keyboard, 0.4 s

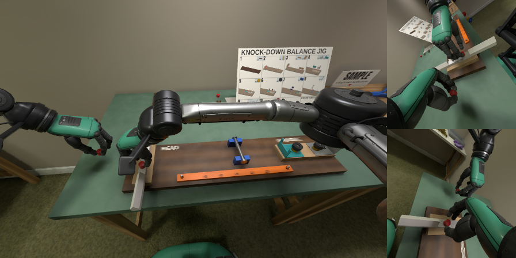R -148 352 212, 0 100 0, -95 0 32, 23, tips 15 28 124, 24 66 125, 6 66 125, -10 40 66, -22 39 59. L -290 359 252, 1 100 0, -94 0 -35, 9, tips 15 -34 124, 24 -57 125, 6 -60 125, -10 -43 56, -21 -42 51. Base. Head -5 38. Camera 438, 1 72 70, 100 -1 0

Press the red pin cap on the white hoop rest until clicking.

R> r5 x11 thumb 1 8 -2 index 0 -5 -1 middle 0 -4 -1 ring 0 0 -1 little 0 0 -1 L> x9
